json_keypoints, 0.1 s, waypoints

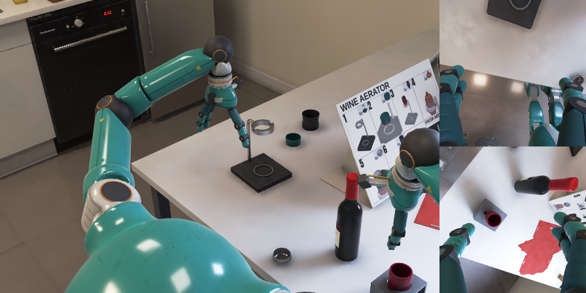R 426 -200 272, 31 30 -90, 74 52 43, 110, tips 0 -63 147, 12 64 148, -12 64 148. L 518 314 222, 0 0 -100, 0 -100 0, 126, tips 0 75 145, 12 -74 147, -12 -74 147. Base. Camera -390 -531 979, 61 58 -54, 66 -75 -6
{"right": {"points": [388.8, -235.7, 380.5, 378.2, -233.8, 244.3, 474.3, -165.6, 300.3], "thumb": [0.0, -63.2, 147.0], "index": [11.5, 64.4, 147.8], "middle": [-11.5, 64.4, 147.8]}, "left": {"points": [518.3, 313.8, 342.1, 518.3, 240.8, 222.0, 518.3, 386.9, 222.1], "thumb": [0.0, 75.1, 145.4], "index": [11.5, -74.1, 146.5], "middle": [-11.5, -74.1, 146.5]}, "base": [0.0, 0.0, 0.000]}

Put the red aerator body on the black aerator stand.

{"right": {"points": [395.0, -237.9, 376.7, 386.3, -232.1, 244.5, 474.1, -177.5, 289.1], "thumb": [0.0, -55.5, 148.0], "index": [11.5, 59.1, 148.4], "middle": [-11.5, 59.1, 148.4]}, "left": {"points": [518.3, 313.9, 342.0, 518.4, 240.9, 222.0, 518.3, 387.0, 222.0]}}
